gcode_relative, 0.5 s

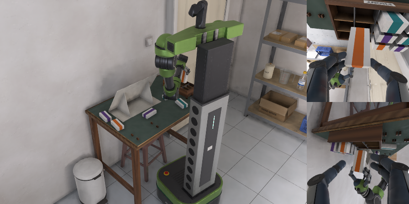R 432 -435 966, 27 84 -47, -96 19 -22, 57, tips 0 -38 146, 12 37 147, -12 37 147. L 459 -279 1007, 10 -57 -82, 99 17 0, 49, tips 0 33 145, 12 -33 146, -12 -33 147. Base. Camera -1218 1221 2168, 68 -48 -55, -57 -82 0

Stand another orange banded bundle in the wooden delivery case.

T1 G91 G1 X0.0 Y0.0 Z0.0 A0.0 B0.0 C0.0 S56.9
T2 G91 G1 X5.8 Y-11.1 Z-7.4 A-3.5 B-1.5 C-0.6 S33.9
